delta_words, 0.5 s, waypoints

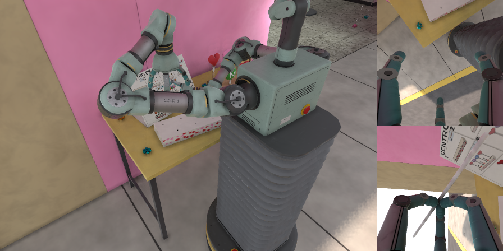R -155 731 1090, -99 1 14, -5 90 -42, 4, tips 0 -13 132, 7 5 133, -7 4 133. L -95 519 790, 0 100 0, 84 0 54, 142, tips 0 82 147, 71 -41 147, -71 -41 147. Base. Camera 988, -3 66 75, 100 4 0

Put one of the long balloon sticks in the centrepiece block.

R left 10 down 10 near 6 tipaway 24 ccw 3 tipright 2 close 4t500503498i495496496m504498496 L right 1 tipaway 0 B500500499
